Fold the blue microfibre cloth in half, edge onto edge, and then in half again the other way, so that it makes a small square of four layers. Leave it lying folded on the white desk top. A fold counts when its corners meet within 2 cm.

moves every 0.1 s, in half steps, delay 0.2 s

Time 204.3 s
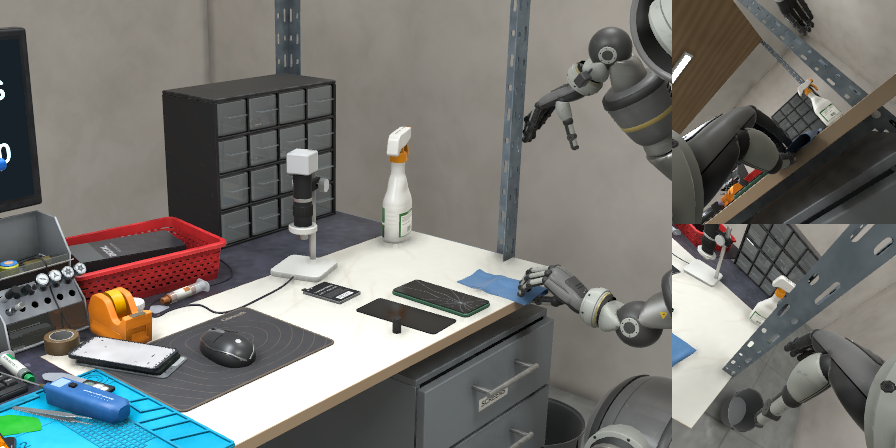C517 R599587670500600500426500568081t513490603i518589604m503590605r489590602l476588586e667603656 L583643621436550558537586466004t513469604i518453605m503451605r490455602l477453592e666591550

Lt500496500i500506499m500505500r500505500l500505500
Lt500495500m500505500
Lt500494500i500506499m500505500
Lt500492499i500506498m500505499
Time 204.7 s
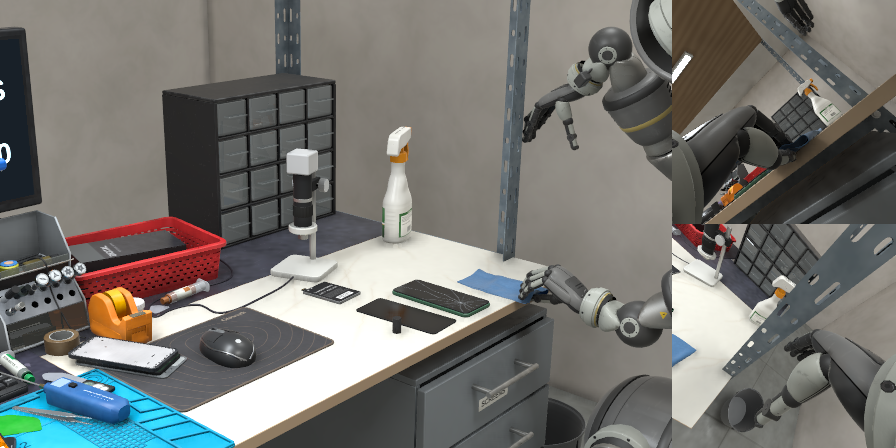C517 R599587670500600500426500568081t513490603i518589604m503590605r489590602l476588586e667603656 L583643621436550558537586466000t513467605i518456606m503457606r490461603l477459592e666591551

Lt501491497i499505498m500503498
Lt501484495i499508496m501506497
Lt502480493i498511496m501507497
L498496501
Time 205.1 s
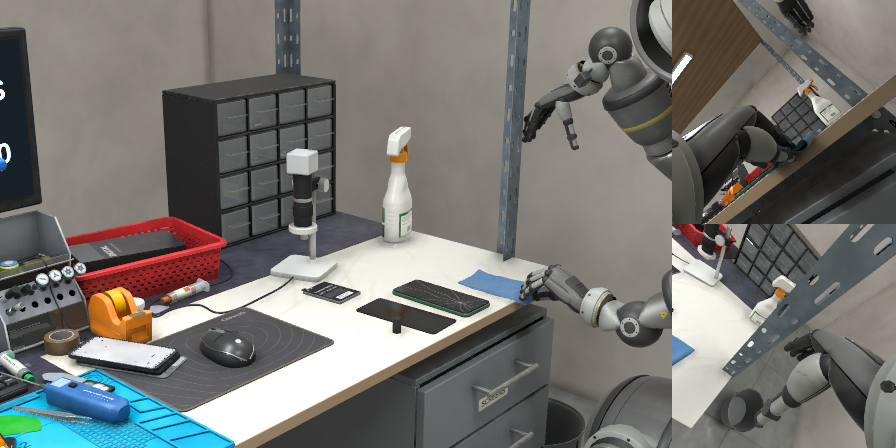C517 R599587670500600500426500568081t513490603i518589604m503590605r489590602l476588586e667603656 L583643621436550558537586466000t512467606i518458605m503458606r490462603l477460592e666591550

L493478505498500497500e501494484
L490460510495500493500e500490473
L488462511488500486500e501486467
L490474510481500479500e501486467
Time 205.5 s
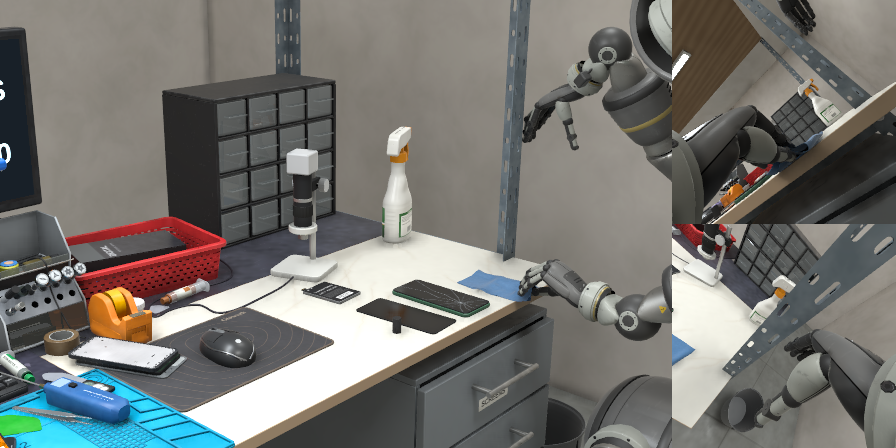C517 R599587670500600500426500568081t513490603i518589604m503590605r489590602l476588586e667603656 L582639622437552557539585465000t511467606i517458606m503459606r490462602l477460592e666591549

L491478511477500477500e496490471
L489480512477500474500
L488480514476500473500
L488482514473500472500
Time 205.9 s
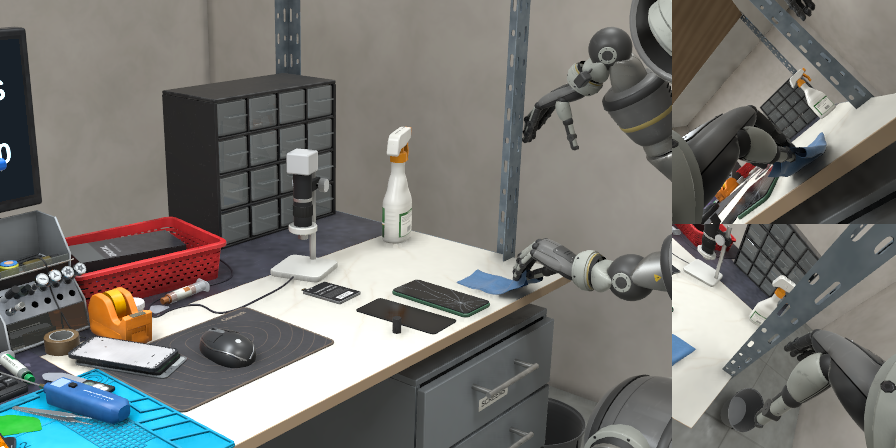C517 R599587670500600500426500568081t513490603i518589604m503590605r489590602l476588586e667603656 L580634624446569549551572454000t511466606i517458606m503459607r490462602l477460592e666588542

L488484514473500472500e468516493
L486488512476500473500e449522487
L484490512476500473500e434528490
L486490515475500471500e417534493
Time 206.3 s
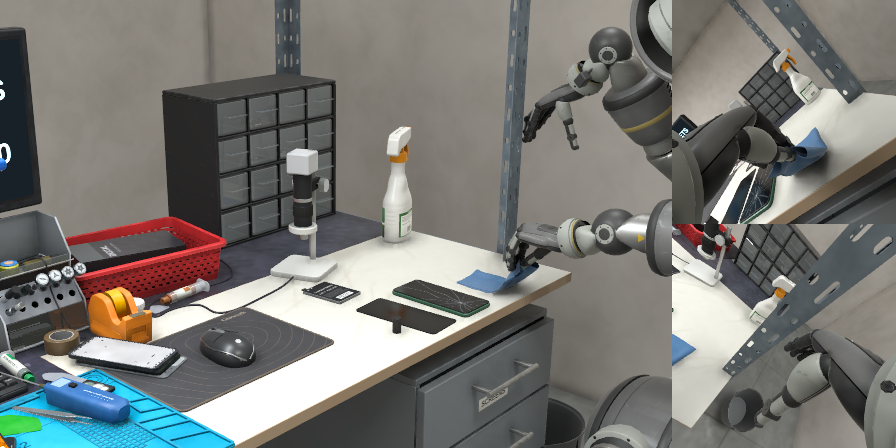C517 R599587670500600500426500568081t513490603i518589604m503590605r489590602l476588586e667603656 L578631626463587534564550442000t511466606i517457606m503459607r490462602l477460592e662590542

L486492515473500472500e400534497
L484494516473500472500e390532504
L485494513473500472500e393528519
L485496513473500472500e416526540
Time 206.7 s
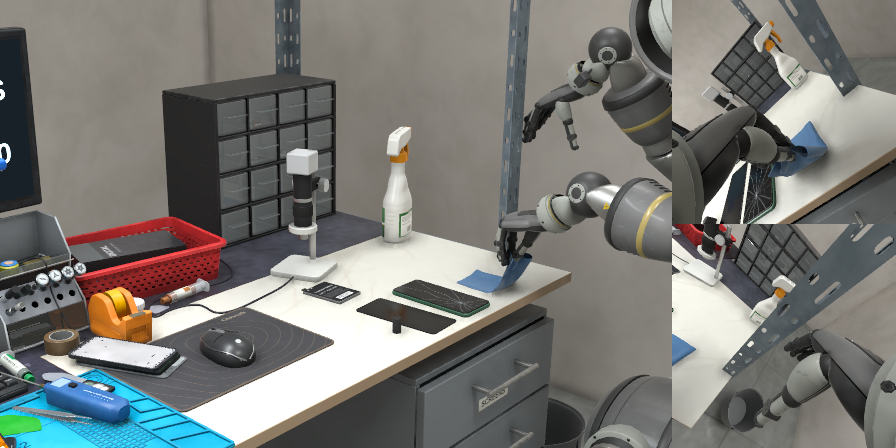C517 R599587670500600500426500568081t513490603i518589604m503590605r489590602l476588586e667603656 L575629629482597516572524435000t511466606i517457606m503459607r490462602l477460592e645596540

L484498516475500471500e433524557
L485498518475500471500
L484500516473500472500
L483502517475500471500e428508561
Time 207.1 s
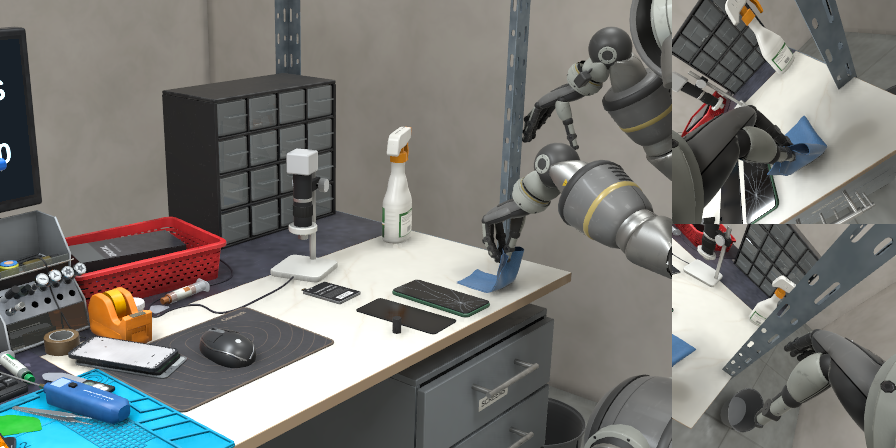C517 R599587670500600500426500568081t513490603i518589604m503590605r489590602l476588586e667603656 L573628632503600497574496433000t511466606i517457606m503459607r490462602l477460592e626602548

L481504518475500471500e418500553
L478506518474500474500e431498558
L481506518477500474500e448496561
L485510520478502476500e445490551
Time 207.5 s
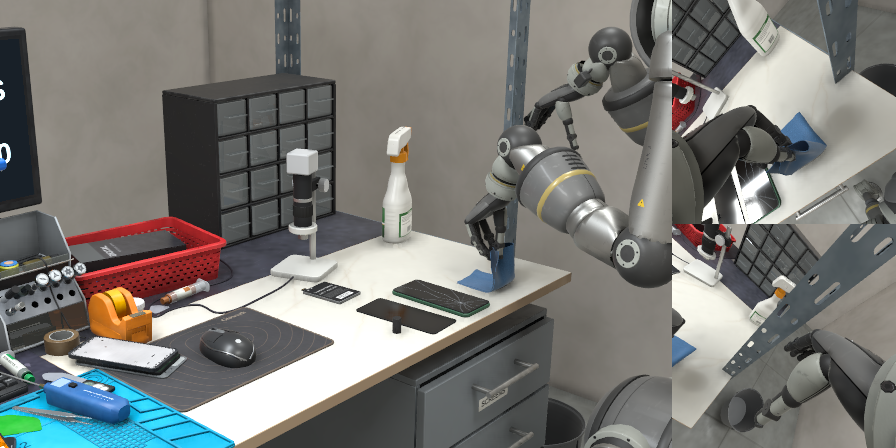C517 R599587670500600500426500568081t513490603i518589604m503590605r489590602l476588586e667603656 L569629635524595478570468437000t511466606i517457606m503459607r490462602l477460592e610604561

L477522523487502485500e448486534
L471536525494500495500e467490523
L479542519
L489538515
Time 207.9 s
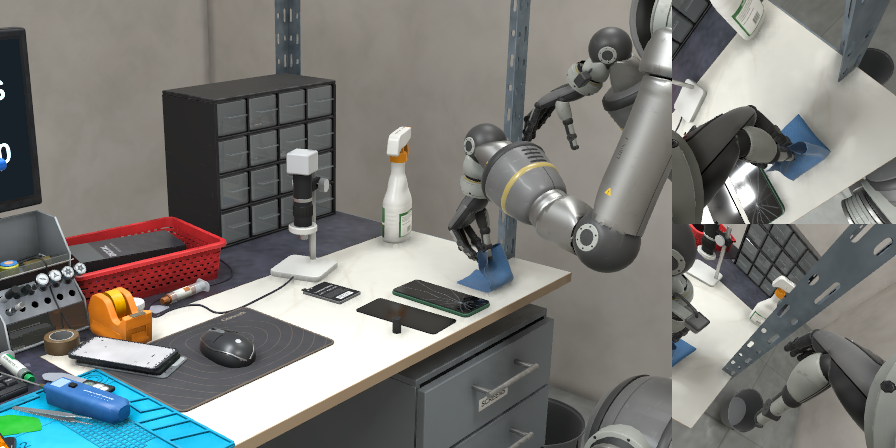C517 R599587670500600500426500568081t513490603i518589604m503590605r489590602l476588586e667603656 L565633639537587466564450441000t511466606i517457606m503459607r490462602l477460592e599602571

L493522507
hold
hold
hold
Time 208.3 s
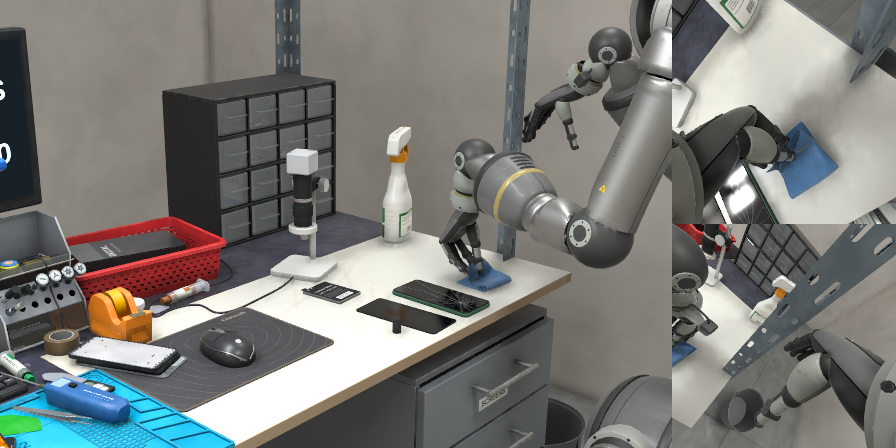C517 R599587670500600500426500568081t513490603i518589604m503590605r489590602l476588586e667603656 L562639642537586466564450442000t511466606i517457606m503459607r490462602l477460592e597602574

Lt502484495i500509496m501505497r500498500l499498500
Lt502495498i501500499m500497498r499491501l497493501
Lt501507499i500492500m500489499r499488500l499485501
Lt501512499i499490499m500491498r500487500l500485500
Lt501514499i499488499m501488499
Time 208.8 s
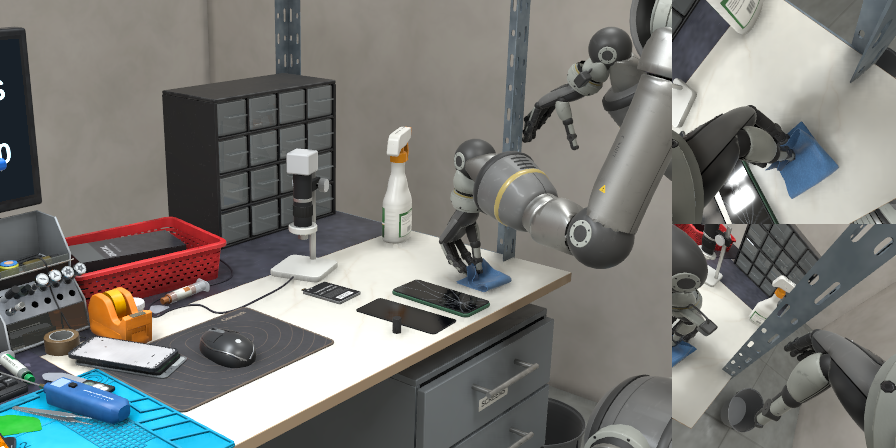C517 R599587670500600500426500568081t513490603i518589604m503590605r489590602l476588586e667603656 L563639642537587466564450442000t512465605i519455606m503456606r489457603l476456592e597602574

Lt500508500i500493500m500494500r501493500l501495499
Ll501497499
hold
L498492501t500503500i500498500m500497500r500496500l500496500
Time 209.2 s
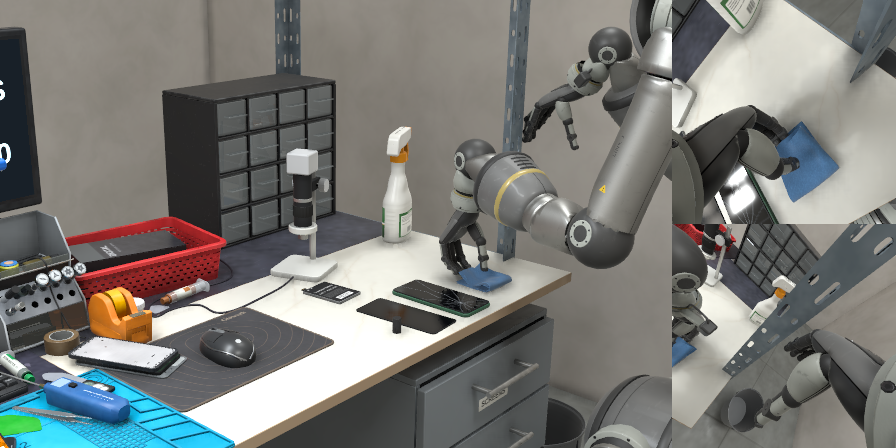C517 R599587670500600500426500568081t513490603i518589604m503590605r489590602l476588586e667603656 L563639642537587466564450442021t513477605i518444605m503444605r490446603l477443592e597602574

L495478506
L495470506506500505500t500502500i500498500
L500474500514500512500
L509482491518500519500
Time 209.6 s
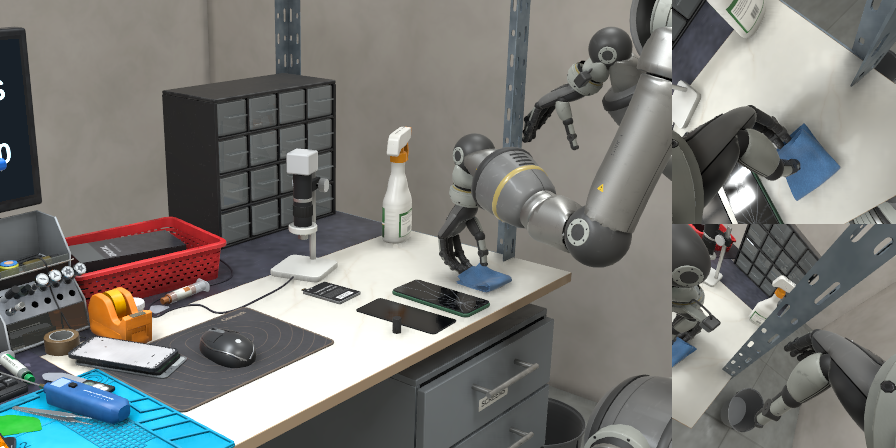C517 R599587670500600500426500568081t513490603i518589604m503590605r489590602l476588586e667603656 L562636643536587467564451441025t512480605i518442605m503442605r490442603l477440592e596602575

L514486488521500522500
L516492488522500524500
L516498488523500526500
L515502490522500524500
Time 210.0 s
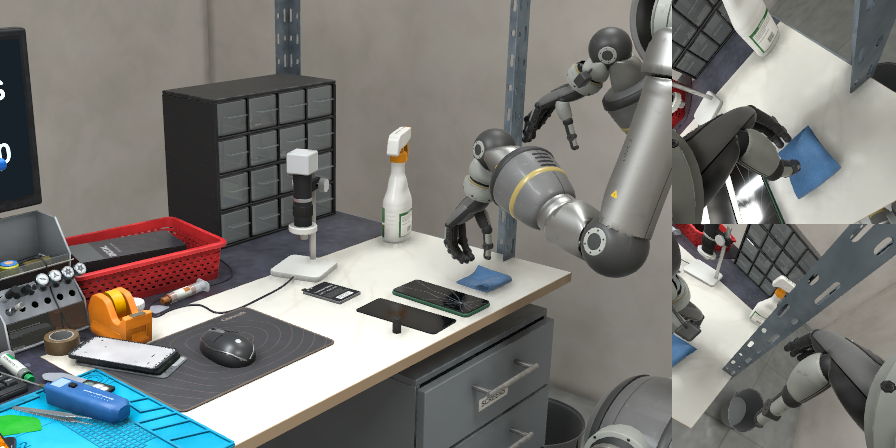C517 R599587670500600500426500568081t513490603i518589604m503590605r489590602l476588586e667603656 L563632641522595479570470436026t512480605i518442605m503441605r490441603l477439592e600603567

L516506491521500522500
L513508494517500517500
L509506496512500514500
L505504497509500509500
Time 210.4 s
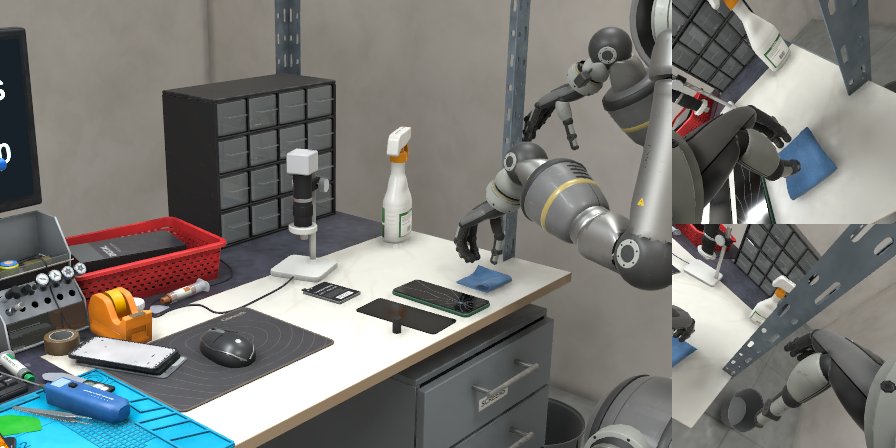C517 R599587670500600500426500568081t513490603i518589604m503590605r489590602l476588586e667603656 L566633640505600495574493433026t512480605i518442605m503441605r490441603l477439592e609603555

hold
L502500499
hold
hold
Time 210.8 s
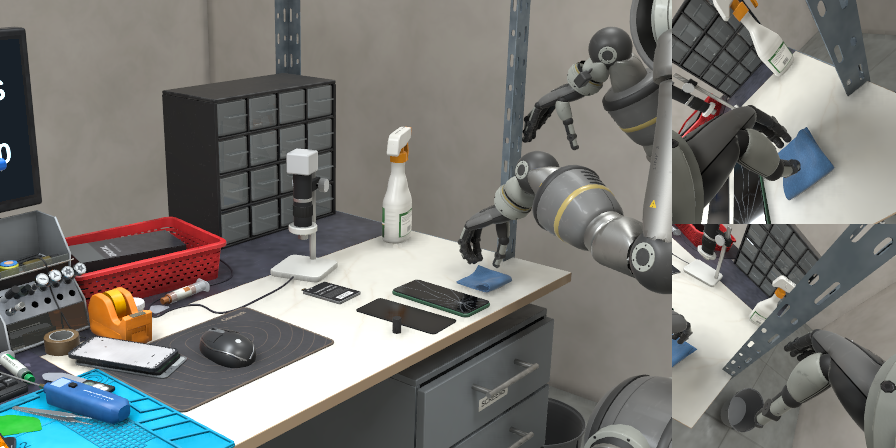C517 R599587670500600500426500568081t513490603i518589604m503590605r489590602l476588586e667603656 L567633639500600500574500432026t512480605i518442605m503441605r490441603l477439592e613603551

L496518498
L492534496
L495538496
L496530501
L482518515
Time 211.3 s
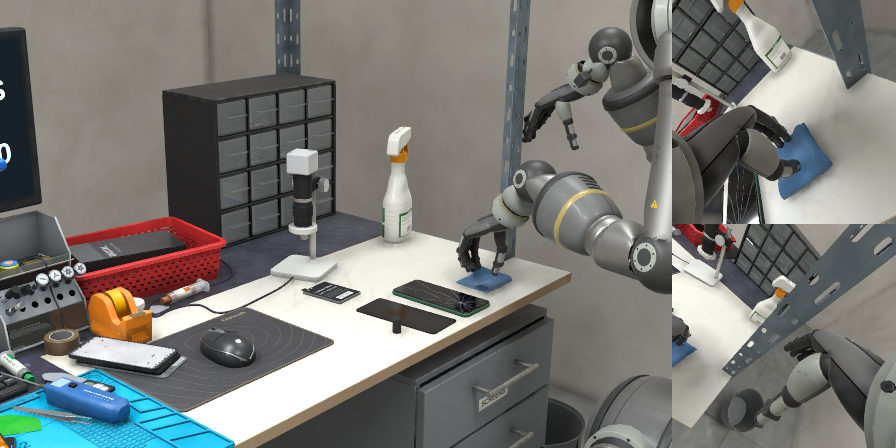C517 R599587670500600500426500568081t513490603i518589604m503590605r489590602l476588586e667603656 L566638639500600500574500432026t512480605i518442605m503441605r490441603l477439592e614603550

L461506532
L445502546
L435502553i500499500
L433502557500498500500
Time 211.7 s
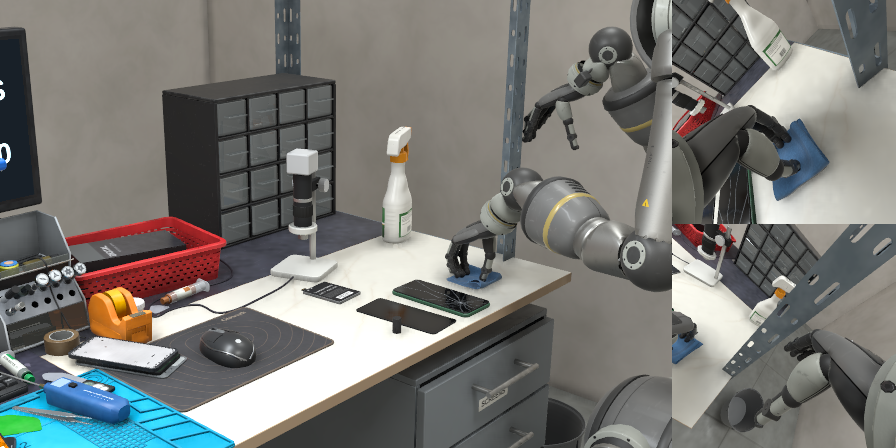C517 R599587670500600500426500568081t513490603i518589604m503590605r489590602l476588586e667603656 L560641643500600500574500432025t512480605i518442605m503442605r490441603l477439592e611603554

L430502557
L425502546
L420502529t500500499i499498500
L420502498
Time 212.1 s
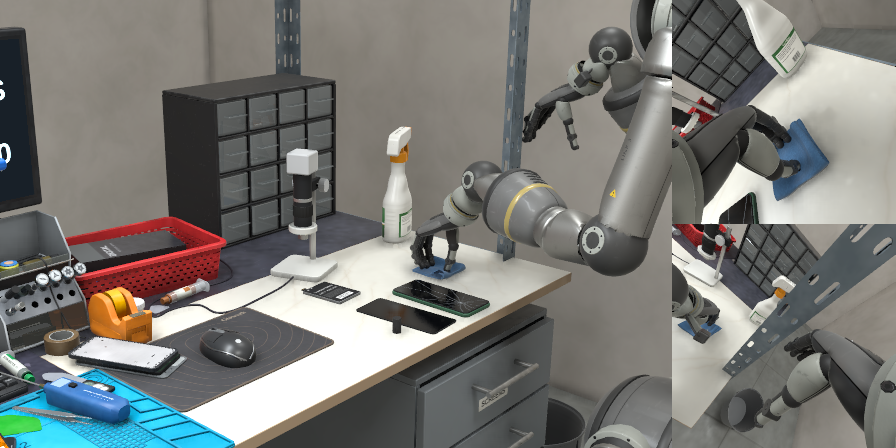C517 R599587670500600500426500568081t513490603i518589604m503590605r489590602l476588586e667603655 L545641656500600500574500433026t512480605i518442605m503442605r490441603l477439592e600603568

L421502468
L427500449i500498501m501499501
L437500442r500501500l500501500
L450502450t501495500i500502500m500501500r500504500l500504500
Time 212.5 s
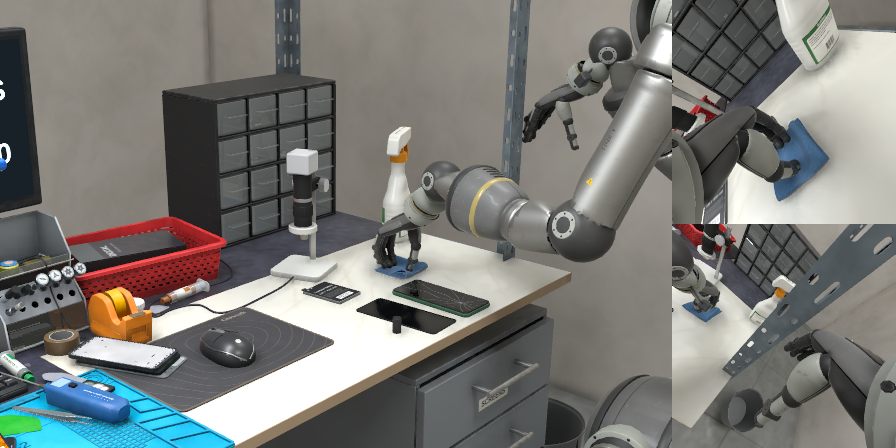C517 R599587670500600500426500568081t513490603i518589604m503590605r489590602l476588586e667603656 L528641653500600500574500433026t513480604i517441605m503442605r490441603l477439592e590599573

L465502464t501489498i500506499m500503499r500505500l500505500
L482502481t501489498i500507498m500504499l500505500
Lt500494499i500504499r500504500l500504500
Lt500500501l500503500
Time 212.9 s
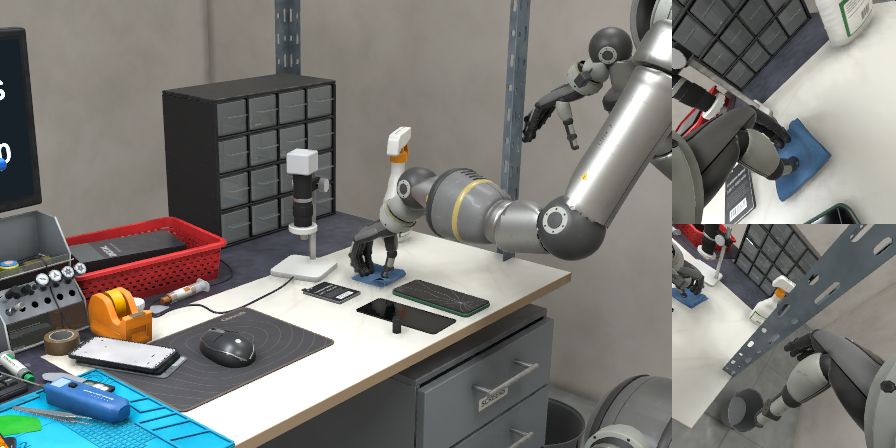C517 R599587670500600500426500568081t513490603i518589604m503590605r489590602l476588586e667603656 L518641644500600500574500433018t513474603i517444605m504443605r490445603l477443592e584596567

Lt499510502i500495501m499496501r500495500l500495500
Lm499495501l500493500
Lm499495501
Li501497501m500496501
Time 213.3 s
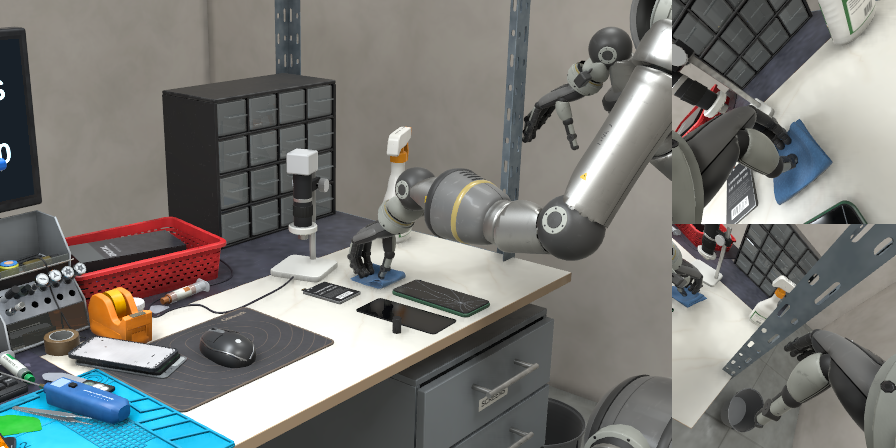C517 R599587670500600500426500568081t513490603i518589604m503590605r489590602l476588586e667603655 L518641643500600500574500433018t513475604i517445605m504444605r490445603l477444592e584596566

L501502502
hold
Li500498500
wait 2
L502482499r500499499
L505460497t500501500i500498500m500498500l500499500
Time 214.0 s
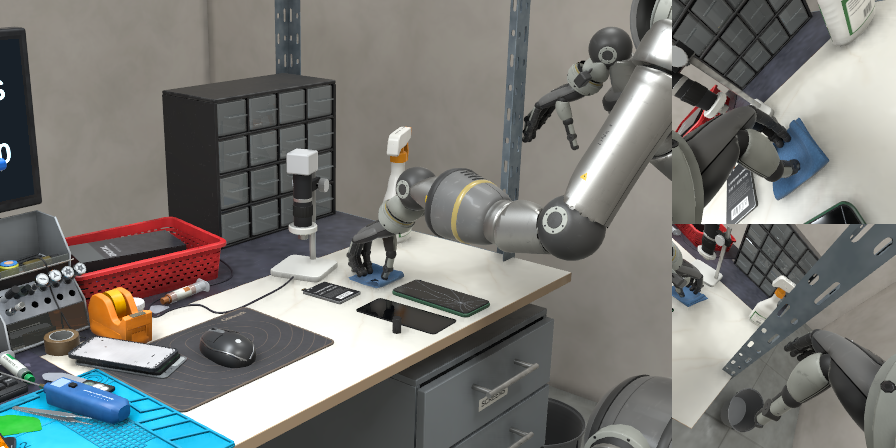C517 R599587670500600500426500568081t513490603i518589604m503590605r489590602l476588586e667603655 L518641644500600500574500433026t512479604i518441605m503440605r490441603l477439592e584596566

L511446492i500499500m500500499
L521444485501500502500t500503500i500499500m500499499r500497500l500498500
L542446473503500505500t500503500i500498500m500499500r500497500l500497500e516500450
L561452462507500507500i500499500
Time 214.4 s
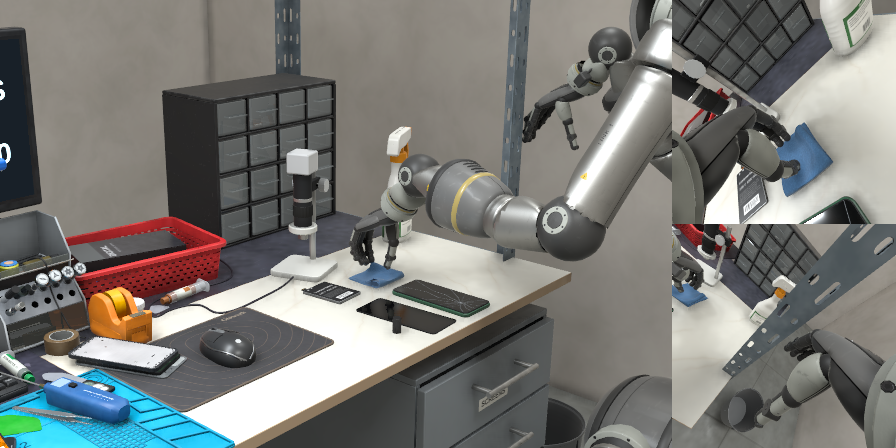C517 R599587670500600500426500568081t513490603i518589604m503590605r489590602l476588586e667603656 L519634643500600500574500433028t512480604i518439605m503439605r490441602l477439592e584596564

L571456455509500509500t500504500i500496500m500497500r500496500l500496500
L575458454509500509500t500502500i500499500m500498500r500498500l500498500
L575458454507500507500t500505500i500496500m500495500r500495500l500496500
L574458453506500508500t500502500i500499500m500499500r500499500l500499500
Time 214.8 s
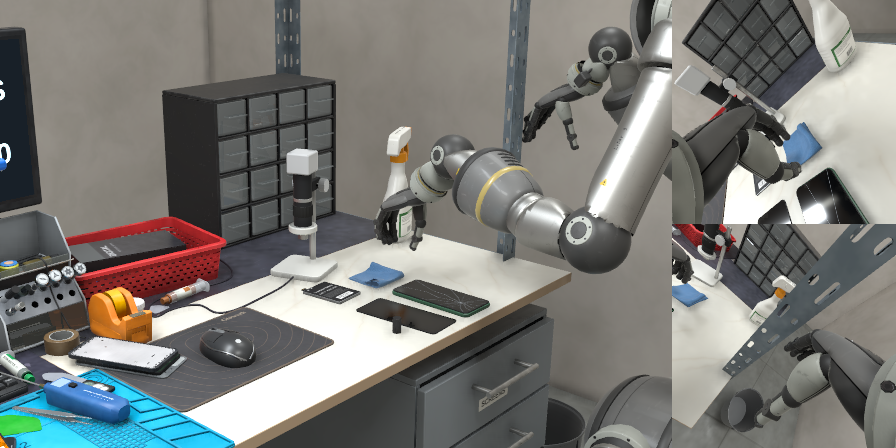C517 R599587670500600500426500568081t513490603i518589604m503590605r489590602l476588586e667602655 L531623635495600505574507433033t512483604i518438605m503438605r490437602l477435592e590596551

L572460457507502510500t500505500i500496500m500496500r500496500l500496500
L566464461507502507500t500501500i500499500m500499500r500499500l500499500
L550472470506500505500t501504500i500496500m500496500r500496500l500496500
L534482479t501504500i500496500m500496500r500496500l500496500
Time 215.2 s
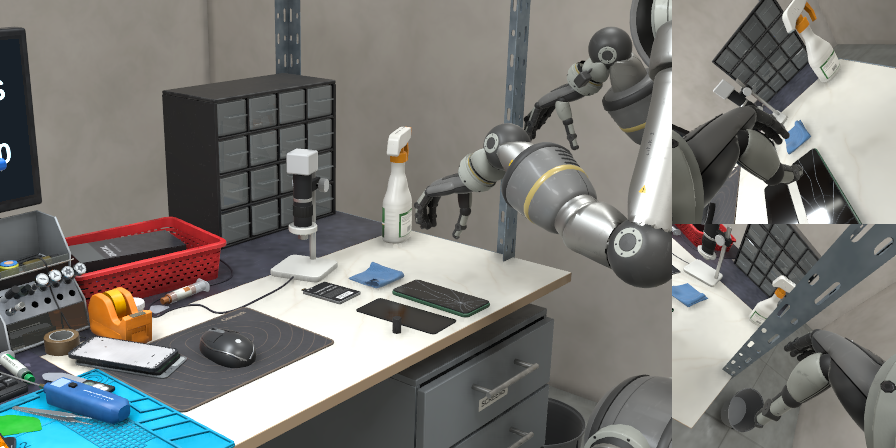C517 R599587670500600500426500568081t513490603i518589604m503590605r489590602l476588586e667602655 L548614626488599511573516434040t512487604i518435605m503434605r490434602l477432592e603595537

L518490490501500502500l500497500
Lt500502500
hold
hold
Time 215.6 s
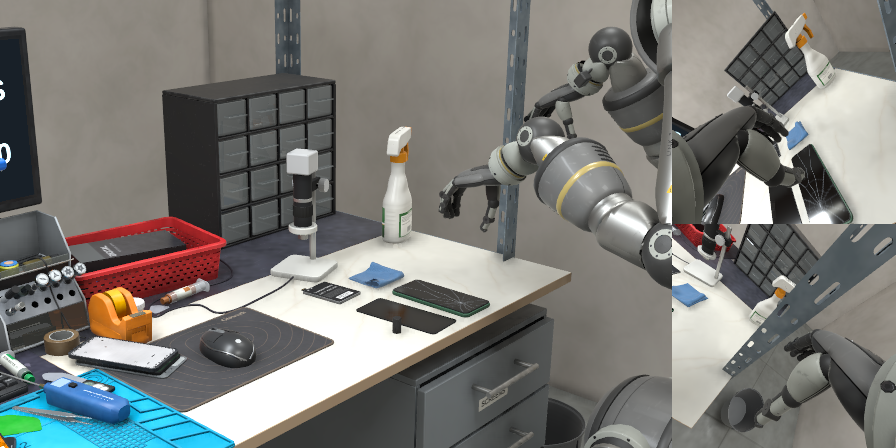C517 R599587670500600500426500568081t513490603i518589604m503590605r489590602l476588586e667602655 L556609621485598514572521434049t513491604i518430605m503430605r490429602l477427592e610593530

hold
hold
hold
hold
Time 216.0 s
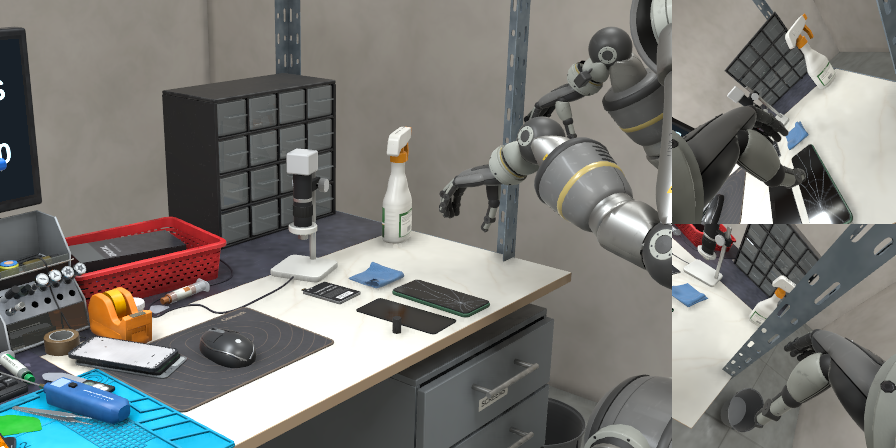C517 R599587670500600500426500568081t513490603i518589604m503590605r489590602l476588586e667602655 L556609621485598514572521434050t513492604i518430605m503429605r490429602l477427592e610593530

hold
hold
hold
hold
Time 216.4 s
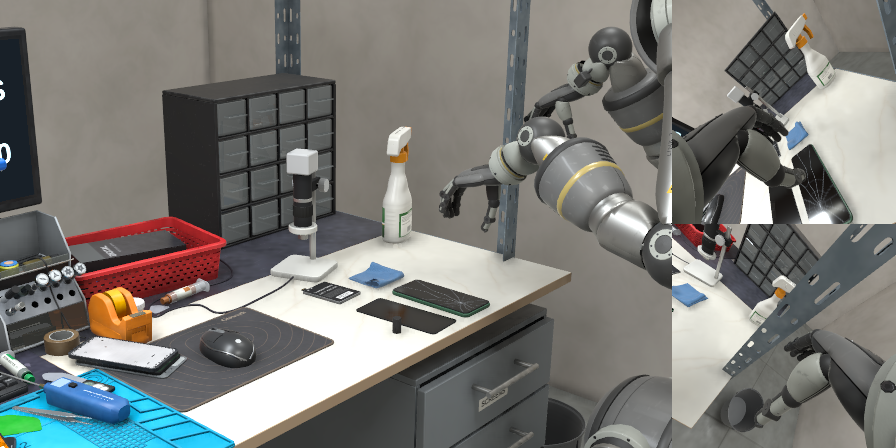C517 R599587670500600500426500568081t513490603i518589604m503590605r489590602l476588586e667602655 L556609621485598514572521434050t513492604i518430605m503429605r490429602l477427592e610593530

done
